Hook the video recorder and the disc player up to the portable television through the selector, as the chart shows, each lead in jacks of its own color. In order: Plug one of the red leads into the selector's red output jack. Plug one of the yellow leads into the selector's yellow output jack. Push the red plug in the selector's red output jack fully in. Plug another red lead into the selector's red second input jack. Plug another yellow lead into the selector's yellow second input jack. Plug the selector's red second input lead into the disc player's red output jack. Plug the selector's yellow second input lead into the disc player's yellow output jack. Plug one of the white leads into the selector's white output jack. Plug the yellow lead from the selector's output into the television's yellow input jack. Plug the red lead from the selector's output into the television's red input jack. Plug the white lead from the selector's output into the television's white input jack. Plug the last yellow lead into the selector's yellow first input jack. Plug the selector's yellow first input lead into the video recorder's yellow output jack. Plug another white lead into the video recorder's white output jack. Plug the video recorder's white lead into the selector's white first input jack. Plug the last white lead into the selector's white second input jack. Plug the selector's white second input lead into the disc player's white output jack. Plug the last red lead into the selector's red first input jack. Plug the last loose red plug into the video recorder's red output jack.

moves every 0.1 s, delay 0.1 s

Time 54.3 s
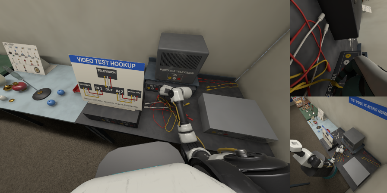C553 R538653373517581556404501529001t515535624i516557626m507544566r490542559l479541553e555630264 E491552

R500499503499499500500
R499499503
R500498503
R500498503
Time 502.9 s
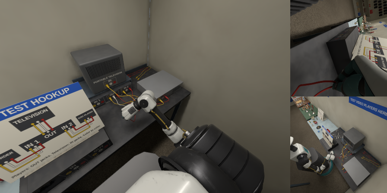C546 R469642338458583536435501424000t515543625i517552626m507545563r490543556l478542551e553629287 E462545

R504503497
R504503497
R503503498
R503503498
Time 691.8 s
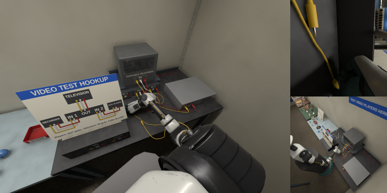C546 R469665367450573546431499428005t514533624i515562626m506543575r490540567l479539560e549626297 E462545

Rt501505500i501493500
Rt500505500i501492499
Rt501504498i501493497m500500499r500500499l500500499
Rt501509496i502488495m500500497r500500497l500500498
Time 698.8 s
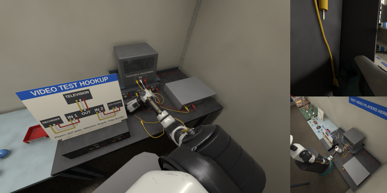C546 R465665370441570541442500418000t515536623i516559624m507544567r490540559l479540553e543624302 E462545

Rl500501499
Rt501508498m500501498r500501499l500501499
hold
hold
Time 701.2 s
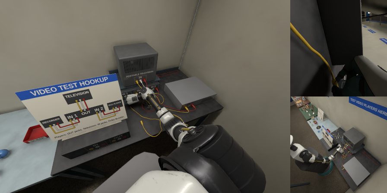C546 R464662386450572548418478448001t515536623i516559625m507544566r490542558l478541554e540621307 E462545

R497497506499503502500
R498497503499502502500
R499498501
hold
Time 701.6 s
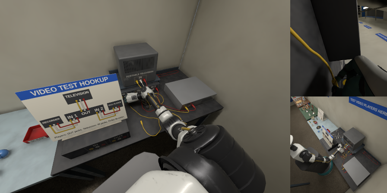C546 R462662389450572548416473452001t515536623i516559625m507544566r490542558l478541554e539620308 E462545

hold
hold
hold
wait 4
Rt499501501i501498500m500500501r500499501
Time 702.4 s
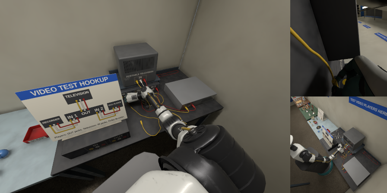C546 R462661389449572548416473452001t515536623i516559625m507544566r490542558l478541554e539620309 E462545

Rt500502501
Rt500502501
Ri501498500
hold
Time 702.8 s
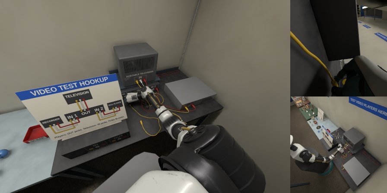C546 R462661389449572548416473452002t515535625i517559625m507544566r490542559l478541554e539620309 E462545

Rt500502499
hold
hold
hold
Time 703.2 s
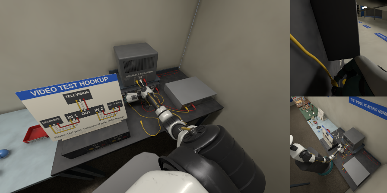C546 R462661389449572548416473452002t514535625i518559626m507544566r490542559l478541554e539620309 E462545

R500498498502500498500
R501499498504501496500
R501500497505501494500
R502501497506501493500
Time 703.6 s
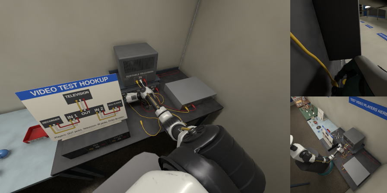C546 R463662389452572550415477452002t514535625i518559626m507544566r490542559l478541554e539621308 E462545

R502501497508501492500
R502502497508501492500
R501503496508501492500
R502503496507501493500
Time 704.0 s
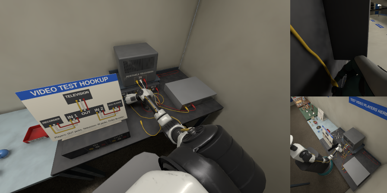C546 R464663389460571558413491452002t514535625i518559626m507544566r490542559l478541554e538623304 E462545

R501502497506501495500
R501501498505500497500
hold
hold
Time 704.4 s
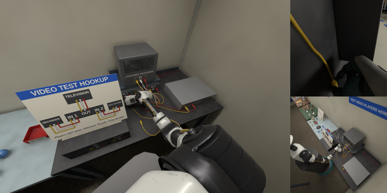C546 R464664388465569564412500452002t514535625i518559626m507544566r490542559l478541554e537625301 E462545

R500499498
hold
Rt500500499i501496499
R500498499i501495499
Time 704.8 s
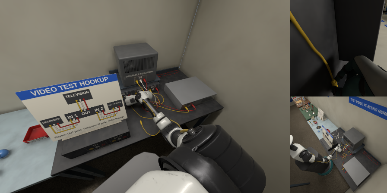C546 R464664388465569564412500452002t514535625i518559626m507544566r490542559l478541554e537625301 E462545

hold
Rt501503499i501495499
Rt501505499i501497499
Rt502506499i501498499
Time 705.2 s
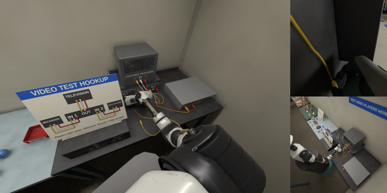C546 R464664388465569564412500452002t514534624i519557626m507544566r490542559l478541554e537625301 E462545

Rt502505500i501500500
hold
Rt500502500
Rt500500499i500499500
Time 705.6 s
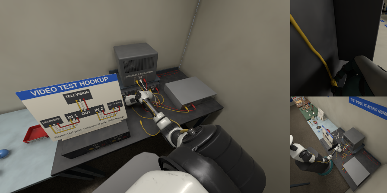C546 R465664388465569564412500452001t515536625i519558626m507544566r490542559l478541554e537625301 E462545

Rt500497499i500501499
Rt500496499i500504499
Rt500495500i499506500m500500502r500500501l500500501
Ri499507500m500499504r500500502l500499502
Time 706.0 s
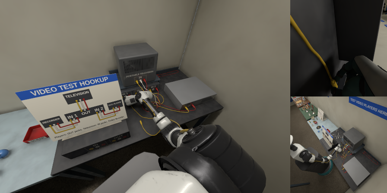C546 R465664388465569564412500452005t515532624i519559625m507544567r490542559l478541554e537625301 E462545

Ri497507501m500499505l501498503
Ri497505501m500500505r500500502l501498503
R499498499i496502500r500500502
Ri498499500l500500502
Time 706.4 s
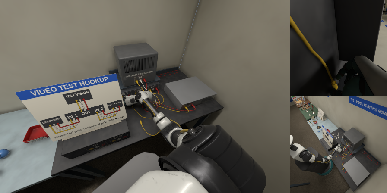C546 R465664388465569564412500452011t515529624i516567626m507543573r490541562l479538557e537625301 E462545

Ri500498500r499500502
Ri500498500m499500501
Rr500500502l500501501
hold
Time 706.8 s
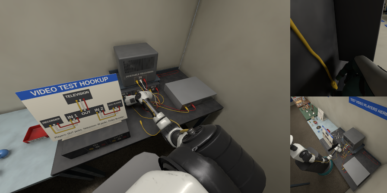C546 R464664388465569564412500452011t515529624i515566626m506543574r490541564l479539559e537625301 E462545

Ri500499500r500499501
Rr500499501
hold
R501498499501499500500
R503500500501496501500
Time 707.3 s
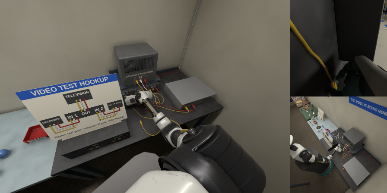C546 R464664388465569564412500452011t515529624i515565626m506543574r490540566l479539559e537625301 E462545

R505501501502493501500
R504500502
hold
hold
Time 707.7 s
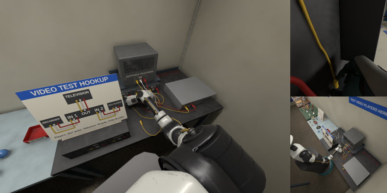C546 R466665389460567563416500446011t515529624i515565626m506543574r490540566l479539559e539624303 E462545

R500498498
hold
Rt500505500i501494500
R500499499
R500500499t500505500i501493500
Rt500504500i501493499
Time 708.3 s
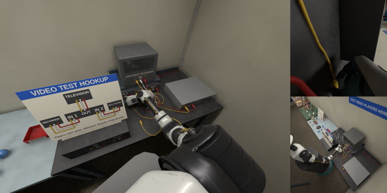C546 R466665389460567563416500446005t515533624i516561626m506544574r490540566l479539559e539624303 E462545

Rt500504500i501492499
Rt500501500i500496499
Rt500505498i501492497m500500499r500500499
Rt501510496i502488495m501500497r500500497l500500497
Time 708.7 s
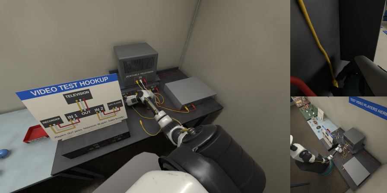C546 R466665389460567563416500446002t515534625i516558626m506544574r490540566l479539559e539624303 E462545

Rt502513495i503485494l501500497
Rm500500497r500500497
Ri502487495m500500497r500500497l501501498
Rt501512496m500500497l500500498
